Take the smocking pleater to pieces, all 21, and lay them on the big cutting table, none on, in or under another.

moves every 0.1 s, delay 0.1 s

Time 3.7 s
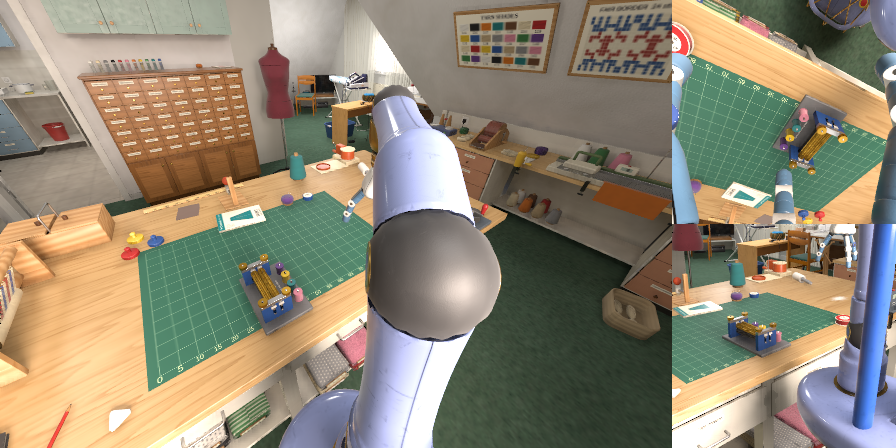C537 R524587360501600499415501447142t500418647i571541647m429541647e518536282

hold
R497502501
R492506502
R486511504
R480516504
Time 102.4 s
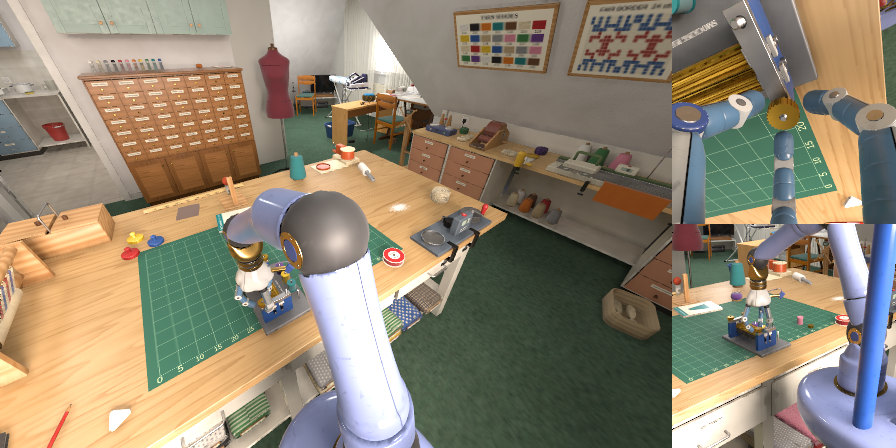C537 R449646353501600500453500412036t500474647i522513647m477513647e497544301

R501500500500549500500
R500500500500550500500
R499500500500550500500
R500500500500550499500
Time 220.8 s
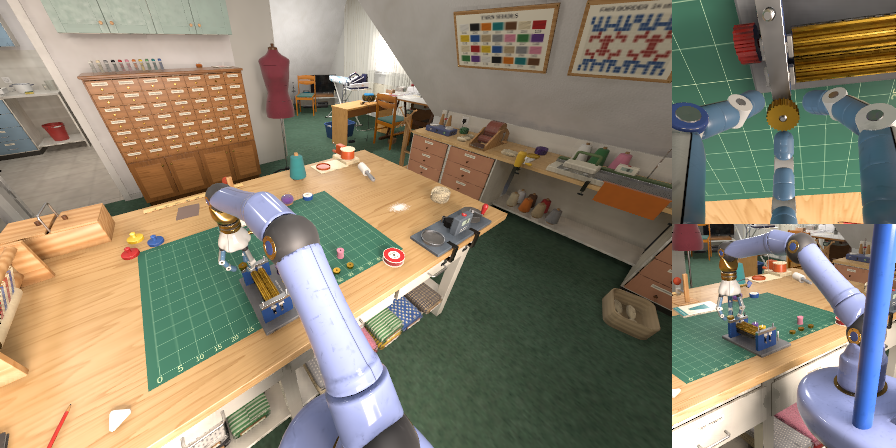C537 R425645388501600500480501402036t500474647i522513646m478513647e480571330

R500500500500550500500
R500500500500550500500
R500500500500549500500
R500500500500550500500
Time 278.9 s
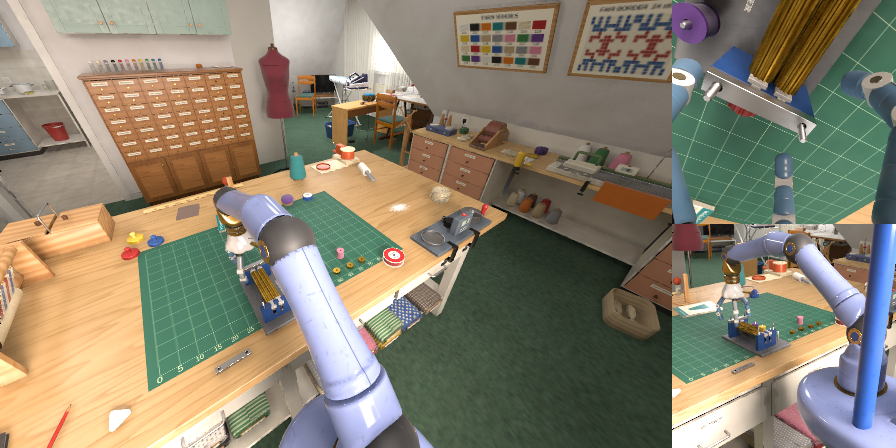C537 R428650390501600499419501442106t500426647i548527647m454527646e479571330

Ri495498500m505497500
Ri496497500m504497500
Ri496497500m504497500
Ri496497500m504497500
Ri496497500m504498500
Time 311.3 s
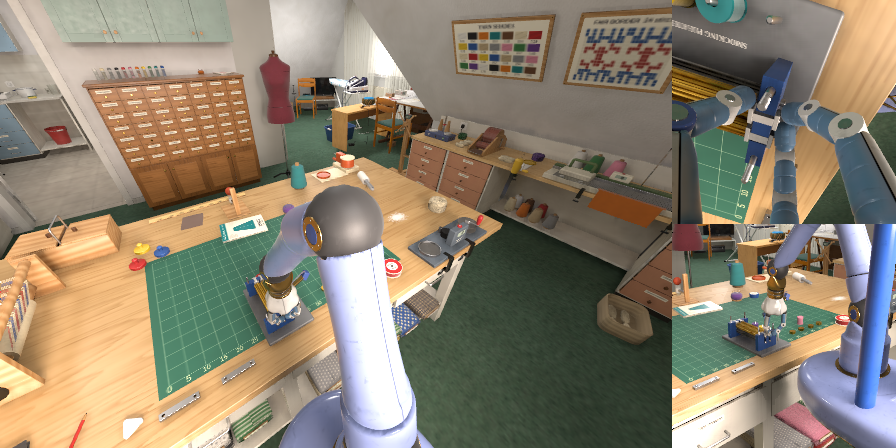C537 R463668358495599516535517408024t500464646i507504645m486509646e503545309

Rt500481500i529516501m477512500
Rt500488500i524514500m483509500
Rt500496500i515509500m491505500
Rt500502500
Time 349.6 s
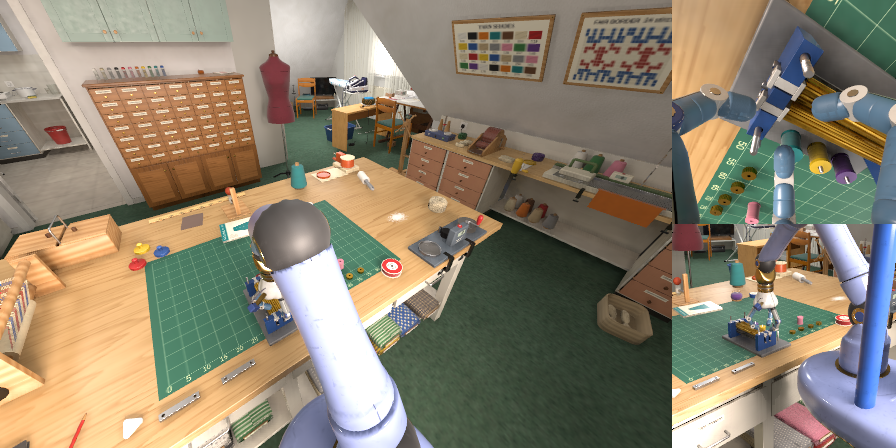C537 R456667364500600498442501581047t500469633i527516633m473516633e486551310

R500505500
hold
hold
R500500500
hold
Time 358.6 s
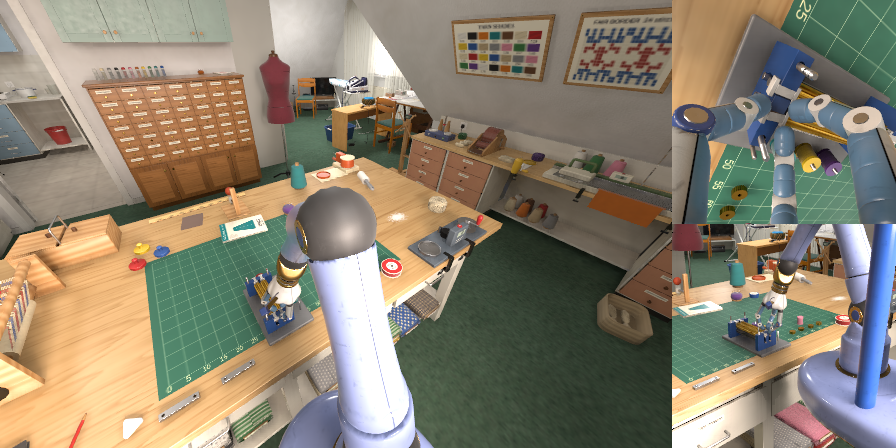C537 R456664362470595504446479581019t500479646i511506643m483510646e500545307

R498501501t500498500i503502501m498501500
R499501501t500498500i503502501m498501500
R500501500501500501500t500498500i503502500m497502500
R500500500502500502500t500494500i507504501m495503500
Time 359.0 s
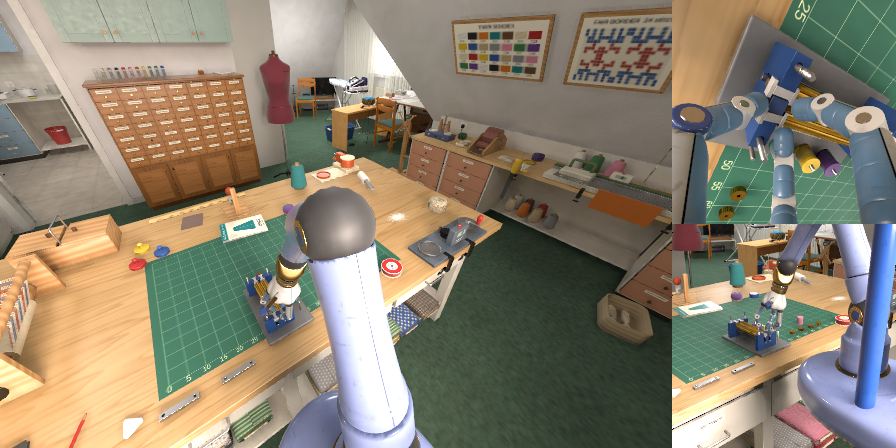C537 R455664362470595504445479581025t500476646i514508644m481511646e500545308

R500500500502500503500t500493500i509505502m494503501
R500501499502500504500t500494500i508505502
R501502499503500504500t500498500i506503501
R501502499503500504500t500501500i504502501m498501500
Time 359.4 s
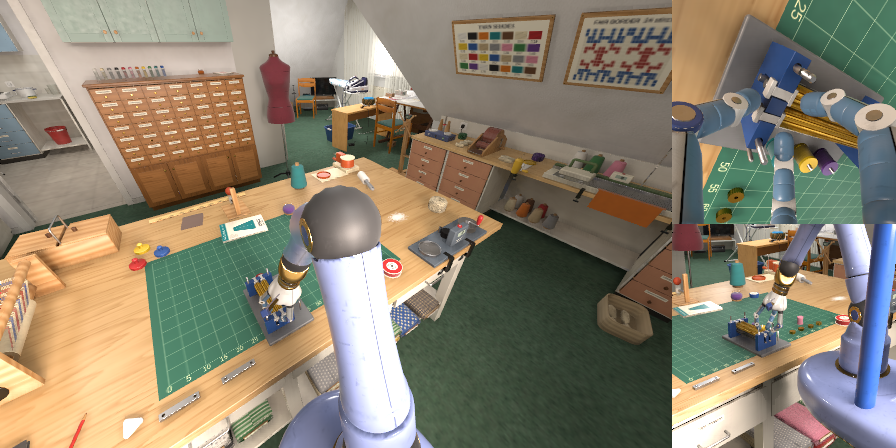C537 R455664361465593507447474581040t500469646i522513646m476514647e503545308

R501503499503500505500
R501503499503499505500t500501500
R501502499503499504500
R500501500503500504500
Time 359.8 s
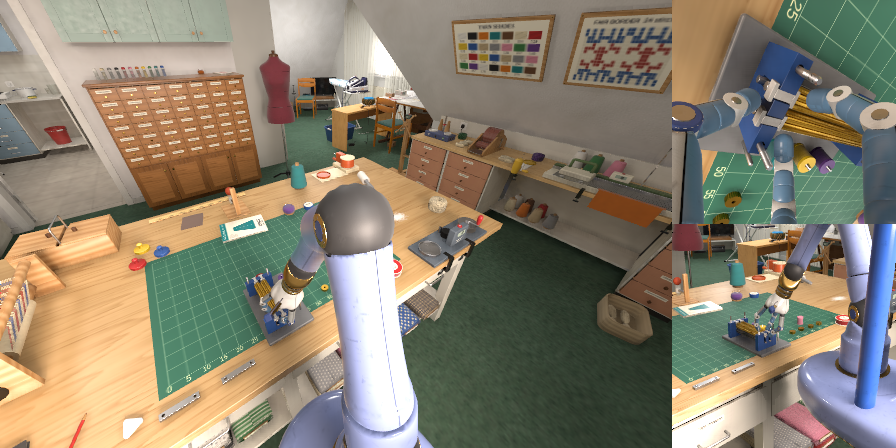C537 R455665361459591511448467579042t500471646i525514647m474514647e507545309

R500501500
R500501500501500502500
R500500499
hold
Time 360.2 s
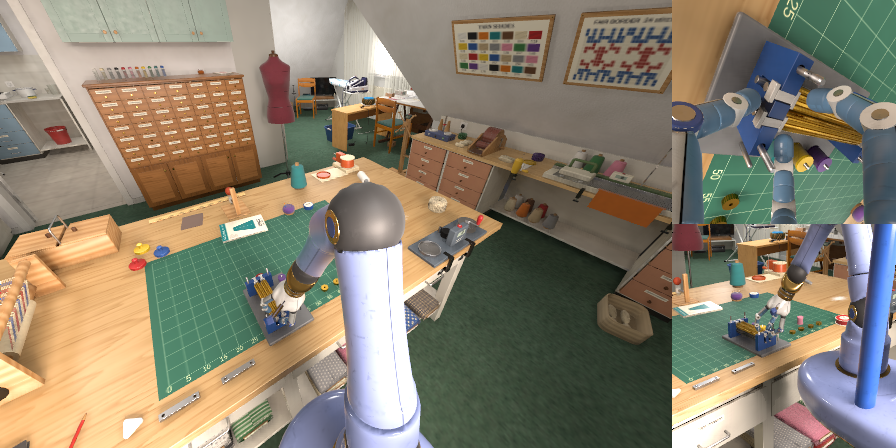C537 R455666361456589514450463578042t500471646i525514647m474514647e510545310

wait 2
R499500500
hold
R499500499
hold
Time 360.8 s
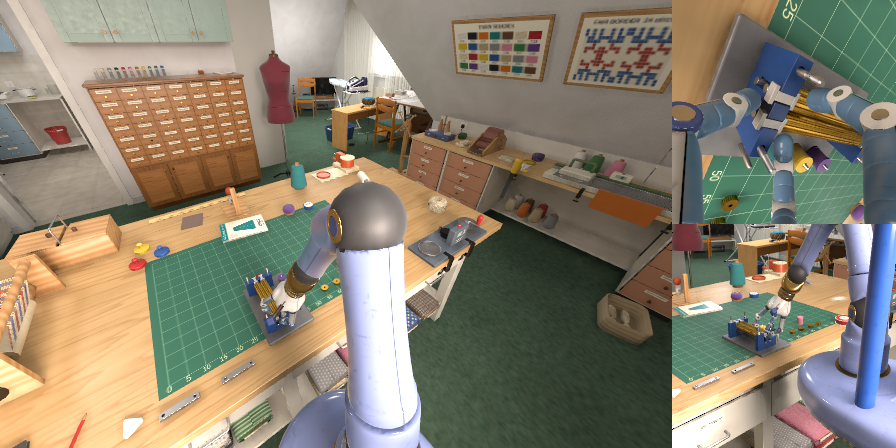C537 R455666361456589514450463578042t500471646i525514647m474514647e510545310

R500500500
hold
Rt500502500i498499500m502499500
Rt500505500i496498500m504498500
R501500500
Rt500505500i496498500m504498500
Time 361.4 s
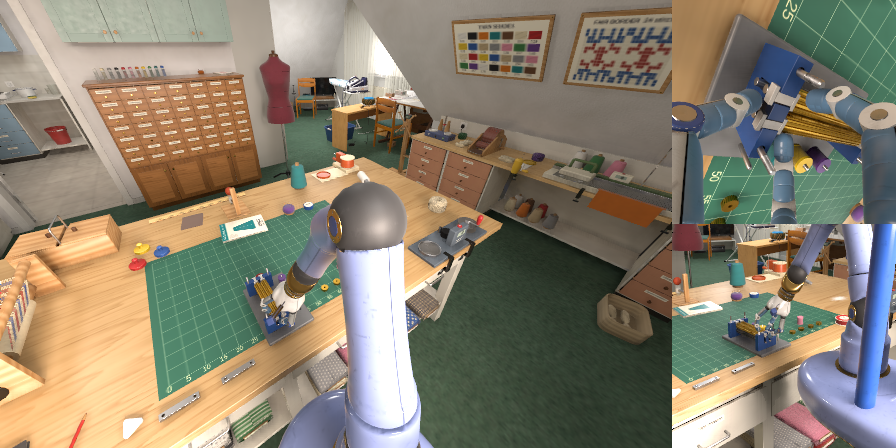C537 R455666361456589514449463578037t500474646i523513647m476513647e510545310

Rt500500501i496497500m501500500
Rt500503499i495497498m505497498
Rt500507497i491495496m510493496
Rt500511495i489494494m514491494
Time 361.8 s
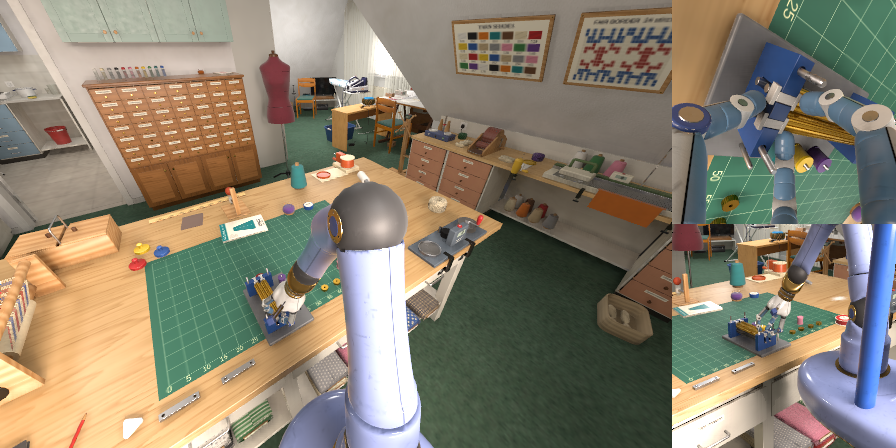C537 R455666361456589514450463578031t500475647i518510646m478513646e510545310

Rm512491494
Rt500511496i494496497m513490494
Ri497498499m511489494
hold
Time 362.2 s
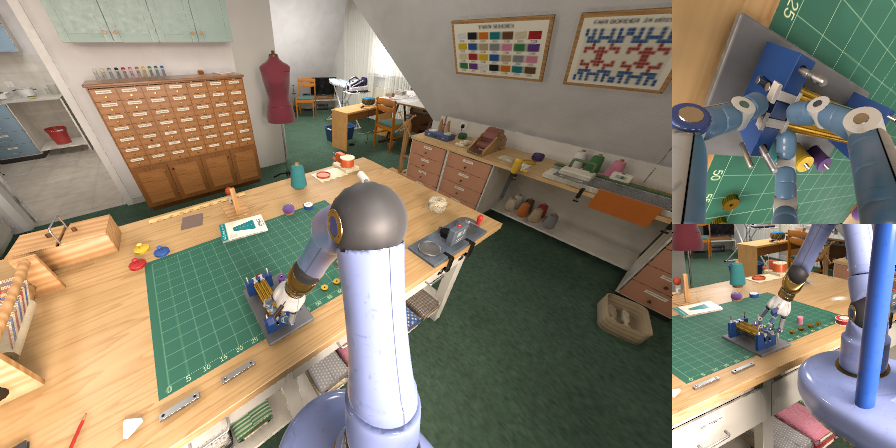C537 R456666361456589514450463578021t500477646i509505641m481514646e510545310

hold
hold
R500499500
R500498499m510488494
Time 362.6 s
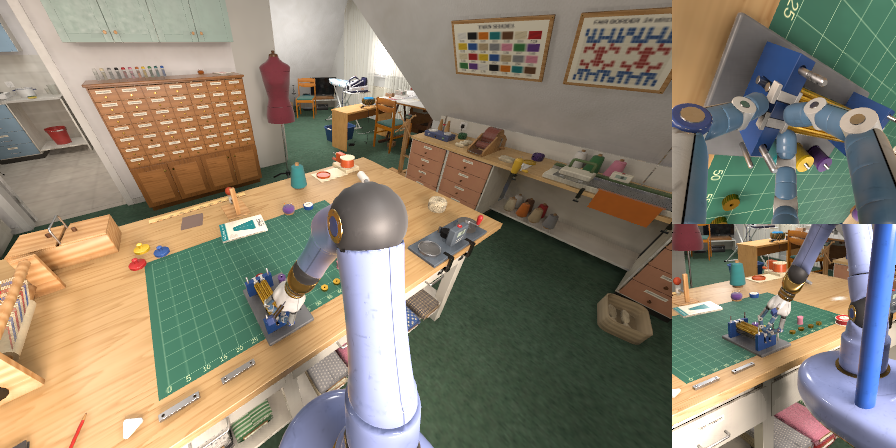C537 R456666361456589514450463578020t500477646i508504641m481514646e510545310

R499497499
R499497499
R499497500
Rm509487495
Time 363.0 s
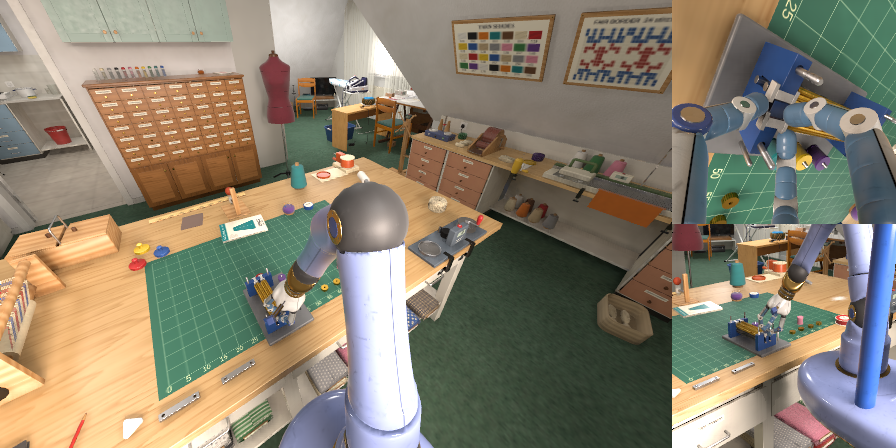C537 R455664361456589514449463578020t500477646i508504641m481514646e510544309

hold
R500499500
hold
hold
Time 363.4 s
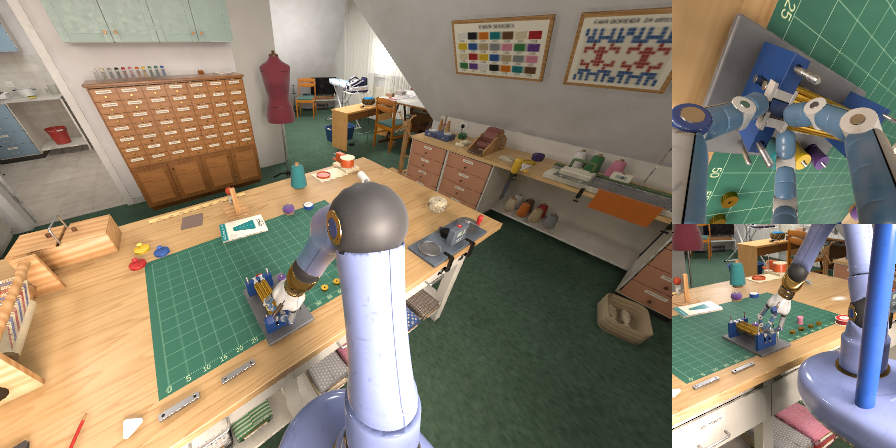C537 R455664361456589514449463578020t500477646i508504641m480513646e510544309

hold
R500498500
R500497500
R500496499m509486494
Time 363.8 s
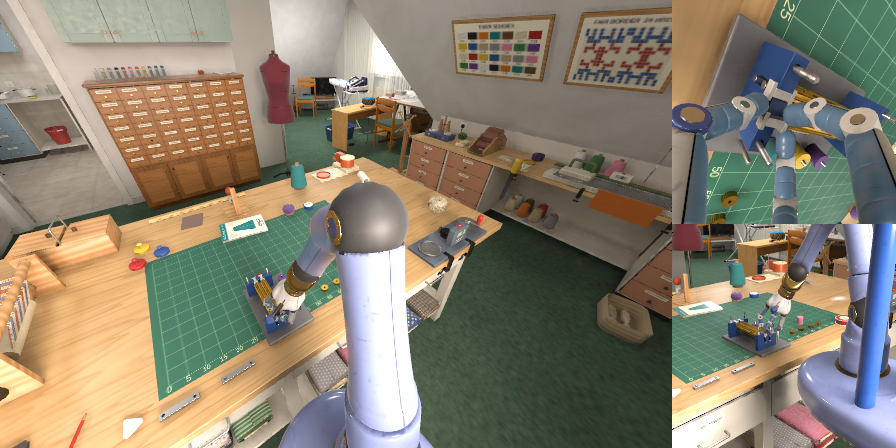C537 R455664361456589514450463578020t500477646i508504641m481513646e510544308

R500495499
R500494500t500509496i502501501m507488495
R500493500t500506498i506504503m503491498
R500492500i506504504m504498499
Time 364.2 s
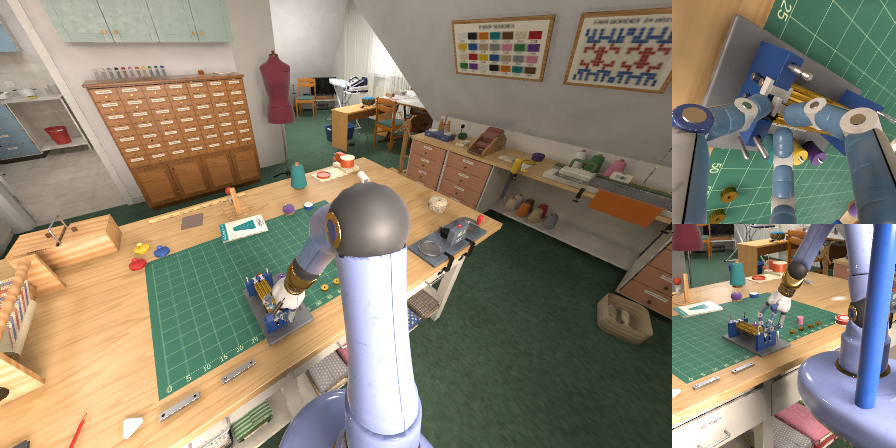C537 R455661361456589514450463578012t500483644i508504641m485505643e509543307

R500489500t500500501i502502502m503503501
R501483500t500495503i507504504m497506503
R505480502500498499500m496504503
R516483507499494498500
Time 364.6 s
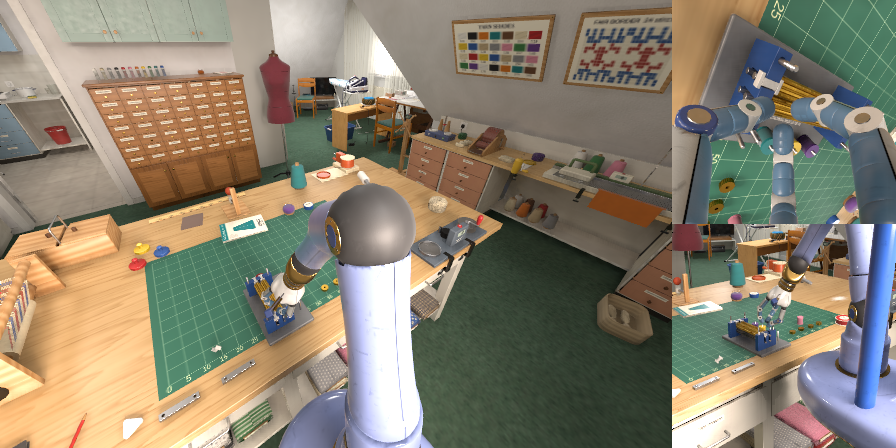C537 R456655361456589513448463577021t500480646i516509646m484509646e510541301

R528489513499490497500
R536495517498488497500
R538498517498487497500
R539499517498487496500
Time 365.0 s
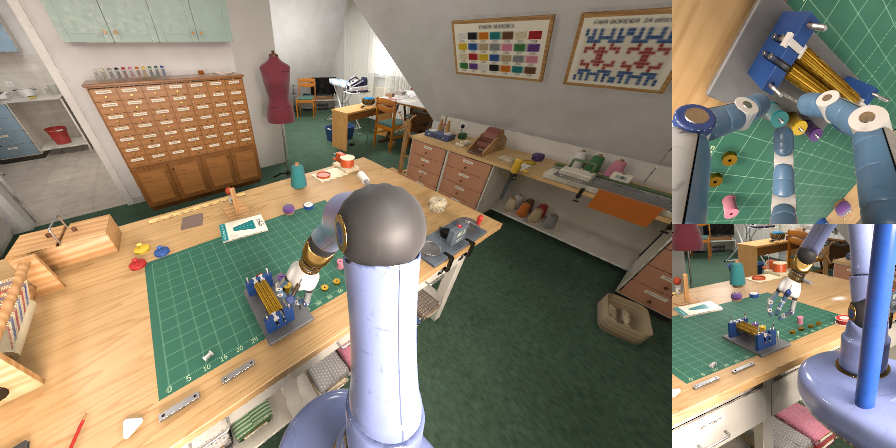C537 R470651367458591504435467568026t500479647i518511647m482510647e513542303

R539501516498487496500
R540503517498487497500
R540505518498487498500
R539509518498487498500
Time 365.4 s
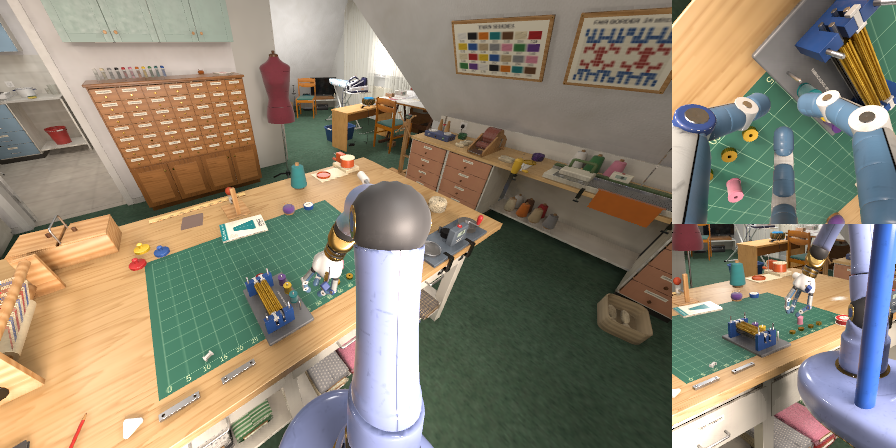C537 R487653373462592494421472555026t500479647i518511647m482510647e517546312

R538512518498487498500
R537515517498487499500
R537517517498488499500e510521528
R535518516498488499500
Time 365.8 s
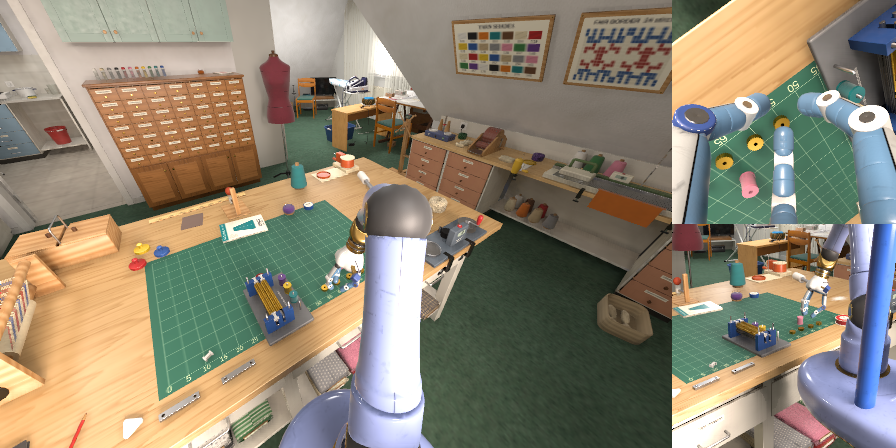C537 R504659380466592484412474540026t500479647i518511647m482510647e523554324

R533518515498488499500
R532518515498488500500
R533518516498488500500
R534518516497488501500
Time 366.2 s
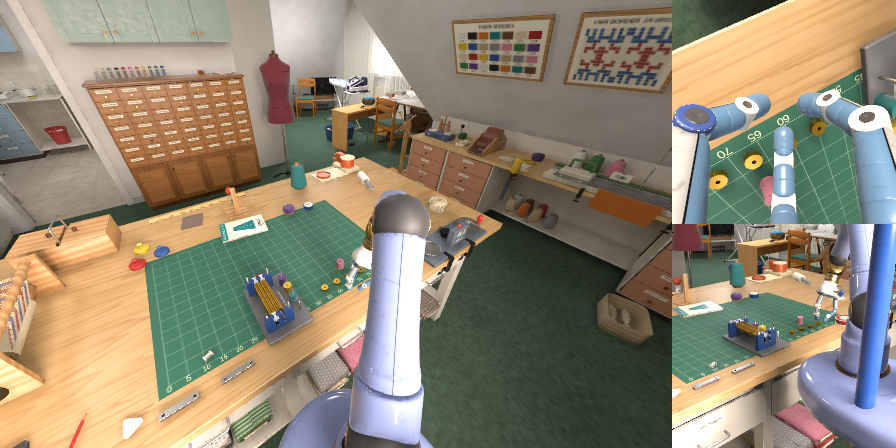C537 R518666387469592474406475524026t500479647i518511647m482510647e529565335

R535519515497489501500
R527523511499492500500
R518527507500494500500
R508524504500497500500
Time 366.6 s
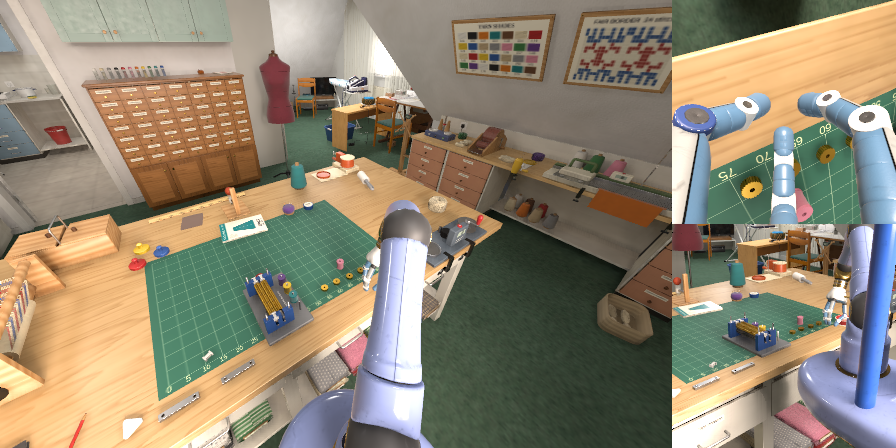C537 R530676391472590467404475512026t500479647i518511647m482510647e535578343

R503519502
R500513500
R500507500
hold
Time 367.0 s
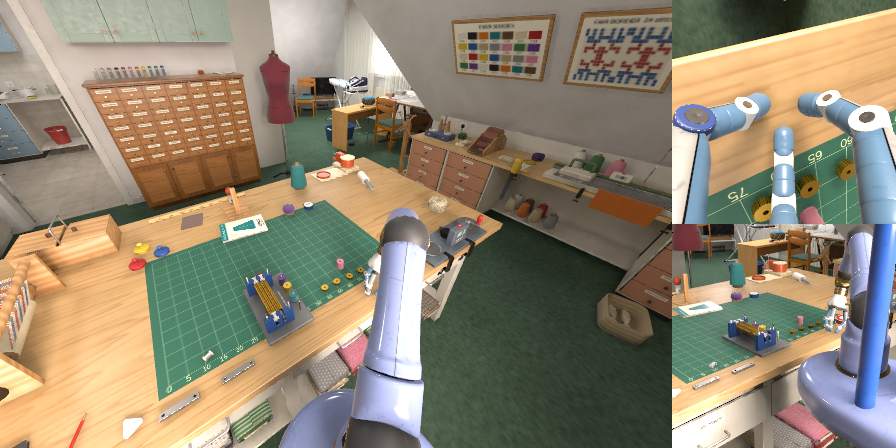C537 R531682392472590467404475511026t500479647i518511647m482510647e535582345

R500501500
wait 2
R496495498500502499500t500493500i505503500m495503500
R493489496501504497500t500490500i506503500m494504500
R488482494502506496500t500493500
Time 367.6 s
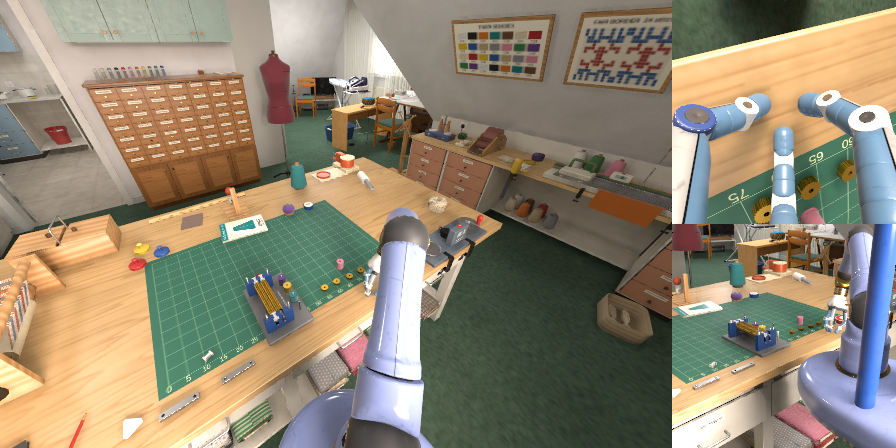C537 R530681391473591468404476513030t500476646i520512647m480511647e534579343

R484476493502508495500
R480470491503510494500t500501500
R478466490503512493500t500501500
R476464489504514492500
